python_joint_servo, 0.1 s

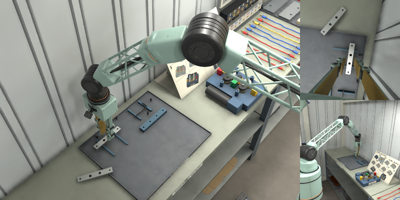R joints -26 61 70 0 49 -64, 905 432 841, 0 0 -100, 100 1 0, 36. Torso joints 146. Base. Camera 122 929 2099, 46 -46 -76, -73 -69 -3
arm.servo_j([-0.459, 1.064, 1.215, 0.000, 0.863, -1.125])
arm.gripper.move(0.036)
torso.move(0.146)
base.move(0.000, 0.000, 0.000)

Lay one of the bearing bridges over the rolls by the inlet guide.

arm.servo_j([-0.458, 1.079, 1.217, 0.000, 0.845, -1.126])
